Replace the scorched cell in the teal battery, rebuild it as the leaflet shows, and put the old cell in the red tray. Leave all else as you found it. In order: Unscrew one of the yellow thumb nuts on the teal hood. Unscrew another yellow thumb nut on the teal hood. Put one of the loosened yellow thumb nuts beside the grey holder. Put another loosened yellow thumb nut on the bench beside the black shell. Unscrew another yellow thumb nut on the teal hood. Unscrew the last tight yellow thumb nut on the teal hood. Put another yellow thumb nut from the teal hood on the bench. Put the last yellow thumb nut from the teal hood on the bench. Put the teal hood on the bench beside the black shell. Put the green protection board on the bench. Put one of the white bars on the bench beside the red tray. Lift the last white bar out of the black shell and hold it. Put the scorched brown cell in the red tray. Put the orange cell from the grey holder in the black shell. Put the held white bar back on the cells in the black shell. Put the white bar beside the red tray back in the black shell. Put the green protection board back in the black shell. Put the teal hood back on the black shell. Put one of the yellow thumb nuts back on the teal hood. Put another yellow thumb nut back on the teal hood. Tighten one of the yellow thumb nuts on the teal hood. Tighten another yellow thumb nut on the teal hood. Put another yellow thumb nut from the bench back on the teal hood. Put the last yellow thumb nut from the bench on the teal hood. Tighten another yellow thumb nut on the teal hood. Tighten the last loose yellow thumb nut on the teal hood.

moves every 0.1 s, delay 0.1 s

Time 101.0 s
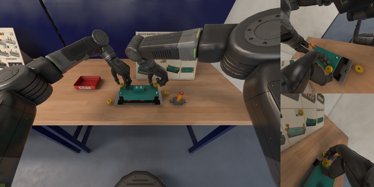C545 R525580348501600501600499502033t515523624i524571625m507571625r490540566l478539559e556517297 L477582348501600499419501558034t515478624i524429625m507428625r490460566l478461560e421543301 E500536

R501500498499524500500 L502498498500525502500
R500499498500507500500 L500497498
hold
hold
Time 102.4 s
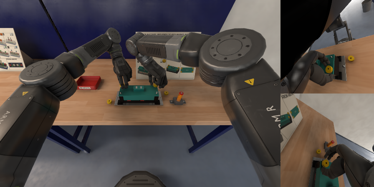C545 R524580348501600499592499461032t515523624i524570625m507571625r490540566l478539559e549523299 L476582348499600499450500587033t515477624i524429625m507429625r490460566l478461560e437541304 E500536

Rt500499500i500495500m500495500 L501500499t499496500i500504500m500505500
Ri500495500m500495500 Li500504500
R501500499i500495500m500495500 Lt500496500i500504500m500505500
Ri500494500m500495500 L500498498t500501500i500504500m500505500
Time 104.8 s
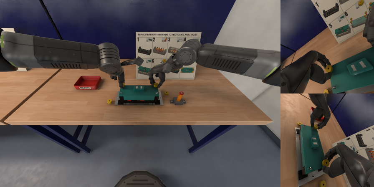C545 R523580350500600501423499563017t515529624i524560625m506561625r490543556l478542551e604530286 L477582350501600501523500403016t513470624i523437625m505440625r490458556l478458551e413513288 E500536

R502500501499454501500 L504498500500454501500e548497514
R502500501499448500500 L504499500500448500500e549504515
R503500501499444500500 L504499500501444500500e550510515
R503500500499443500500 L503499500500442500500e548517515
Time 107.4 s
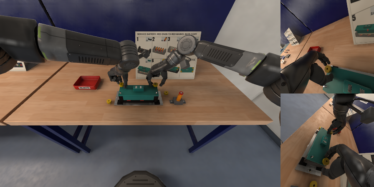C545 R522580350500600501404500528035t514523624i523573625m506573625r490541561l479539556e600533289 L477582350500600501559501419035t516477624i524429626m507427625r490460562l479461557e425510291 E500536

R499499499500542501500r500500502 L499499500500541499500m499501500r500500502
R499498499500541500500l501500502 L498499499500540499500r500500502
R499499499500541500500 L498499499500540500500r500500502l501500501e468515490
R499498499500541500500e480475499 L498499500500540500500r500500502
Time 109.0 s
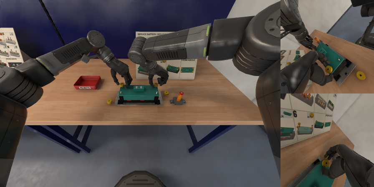C545 R525580349501600501597499524034t515522624i524571625m506571625r490540566l479539560e559513295 L477582348500600499408501539034t515478624i523429626m506428625r490460566l479461559e415543299 E500536

R501500497500548500500 L501498497501549501500
R501501497500526500500 L501499498500526502500
L500498498500509502500
L499498498
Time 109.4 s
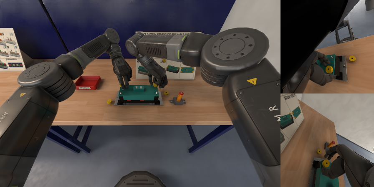C545 R524580348501600500592499462034t515522624i524571625m506571625r490540566l479539560e549523298 L477582348501600498449502586034t515478624i523429626m506428625r490460566l479461559e436542304 E500536

hold
L500500499501500501500
Rt500501500m500499500 Lt500499500i500503500m500501500
Rt500504500i500496500m500495500 Lt500495500i500506500m500505500
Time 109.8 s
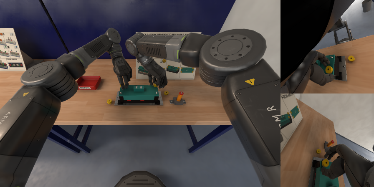C545 R524580348501600500592499461034t515522624i524571625m506571625r490540566l479539560e549523299 L477582348500600499451501587034t515478624i523429626m506428625r490460566l479461559e437542304 E500536

L500498498i500506500
Rt500504500i500496500m500495500 Lt500495500i500506500m500505500e503496501
Rt500504500i500496500m500495500 L501498498t500496500i500506500m500505500
Rt500504500i500496500m500495500 Lt500501500i500506500m500505500
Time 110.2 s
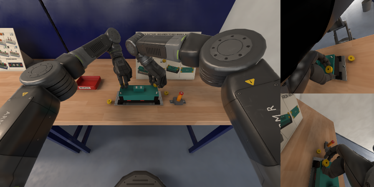C545 R524580348501600500592499461026t515526624i524567625m506566625r490540566l479539560e549523299 L476582348499600499451500587025t515474624i523435626m506433625r490460566l479461559e437541304 E500536

R501498499t500499500i500496500m500495500 L500498498i500502500m500505500
Ri500496500m500495500 Li500501499m500505500
R501499499500499500500i500496500m500500499 L500499499500498500500m500505500
R500499499500482500500i500496500m500501499 L500499499500481500500t500493499i500506499m500502499
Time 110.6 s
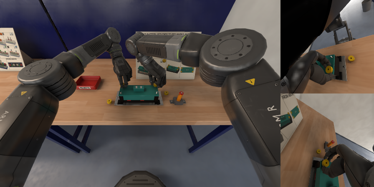C545 R524580348501600500592499461022t515526624i524563625m506562626r490540566l479539560e549523299 L476582348499600499451500587022t515475625i524437626m506438626r490460566l479461559e437540304 E500536

R500499499500460500500t500501500i500499500m500499500 L500500499500459500500t501485497i499510498m500505497r500500497l500500498e450502491
R500498499500446500500t501509498i499498499m500495499r500500499l500501499 L499500499500446500500t502477493i498513496m500508495
R500499498500443500500t501517496i499494498m500491497r500500497l500500498 L499499498500443500500r500500497l501500497e438499478
R500499499500444500500t502523493i498489496m500489495l501500497 L499499498501443499500t505478493i497514495m499510496r500500497
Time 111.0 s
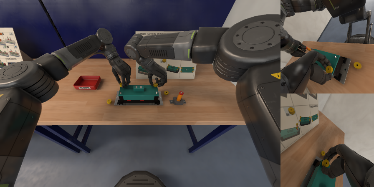C545 R524580348501600500600499509021t515526624i524562626m506561626r490540566l479539560e557517296 L477582348499600499415500553018t513472624i524440626m506440625r490460564l479461558e420541300 E500536

R501498499500444500500t501521494r500500497l501500497 L500498498501443499500t507479494l501499498e452487472
R501498499500448501500i498488496m499489496r500500497 L500498498501446499500r500500497l500500498e466478475
R501498498500454501500r500500497l500500497 L500499498500452499500r500500497l500500498e479470478
R501498498500456500500r500500497 L500499498500456499500
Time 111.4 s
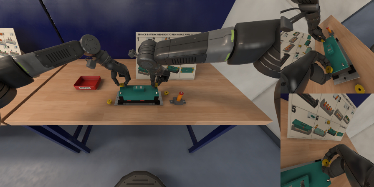C545 R524580350501600501562499578018t516528624i524562625m507560625r490540562l479539556e576512292 L477582349499600499403499475017t513472624i524440626m505440625r490460561l479460555e400535290 E500536

R500498498500458500500 L501499498501458499500r500499497l500499498
R500498498500461501500t499521493r500501497l500501498 L501499498501460500500
R500499498500461501500e532515491 L501499498500459500500e515465494
R501499499500460501500 L501499498500459500500t507478493r500499499l500499498e519474500
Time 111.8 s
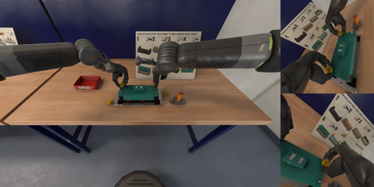C545 R524579350500600501505499600017t517528624i524562625m506560626r491540559l479539554e592516288 L477582349501600500435500424017t513472624i524440626m505441625r490459558l479460553e398522283 E500536

R501499499500459501500t499520494m500489495r499501498l500501499 L501499498501458500500e520489508
R501499499499459500500 L501499499501458500500
R501499499499460500500 L502499499500459500500i497514495r499499499
R501499499499459501500t498520494r500502499l500501499 L502499498500458501500
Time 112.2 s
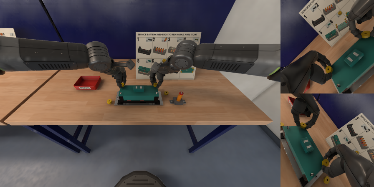C545 R523580350500600501448499585017t516529624i524562625m506560626r490541557l478541552e602524285 L477582350502600501489501401017t514472624i524440626m505441625r490459557l478459551e406515285 E500536

R502499499499458501500 L502498498500457501500
R502499499499457501500 L502498498500456501500e542491512
R502499499499455500500 L502498498500454500500
R502499499499450500500 L503498499500449500500m501508496r500499499e550501514
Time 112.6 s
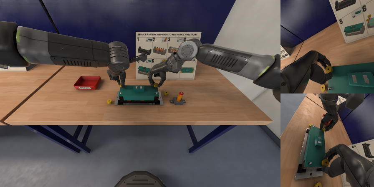C545 R522580350500600501408499540017t516529624i524562626m506560626r490543556l478542551e603536288 L476582350501600501549500413017t515472624i524440626m505441625r490458556l478459551e421511290 E500536

R502499499498445500500 L503499499500444501500
R502499499498443500500 L503499499500443501500
R501499499499444500500e437502523 L503499499500445500500e542519513
R501499499499449500500t498517494i498486495m499487494 L503499498500450500500
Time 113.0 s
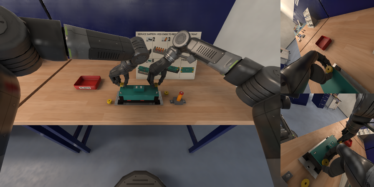C545 R522579349499600501407499464017t516530624i524563626m506561626r490543556l478542551e587543298 L476582350500600502596501472017t515471624i524439626m506440625r490457556l478459551e440513295 E500536

R501499498499454499500 L503499498500454500500t505479493i497516494
R501498498499467499500e449491506 L503498498500467500500
R501496498499484499500 L503497499500484500500
R502493497499501499500t500519494i497489496 L502495499500501500500
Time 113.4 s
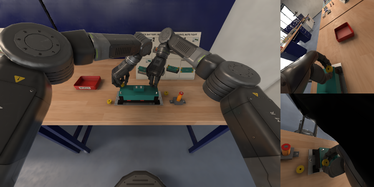C545 R522580349499600500447499415016t514529624i525561625m505560626r490543556l478542551e564541303 L476582349499600501594501535017t516471624i524439626m506440625r490457556l478459551e451521299 E500536

R502493497499513499500 L502492499500512500500e501488495
R502492498499519500500 L502490499500518500500
R502492498499520500500e522495495 L502489499500520500500
R501492498499520500500t500513497i498493498m501491496e522496495 L501489500501521500500
